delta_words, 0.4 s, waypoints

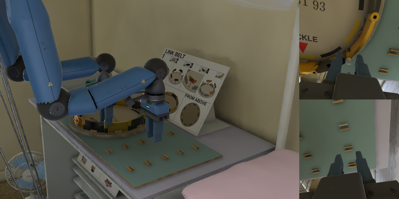R 25 536 1114, 0 100 0, 56 0 -83, 30. L -154 573 1322, -1 100 0, 57 0 -82, 30. Base. Camera 648, 1 34 94, 100 -2 0

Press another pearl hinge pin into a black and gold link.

R right 0 L left 2 up 16 away 3 B500500500
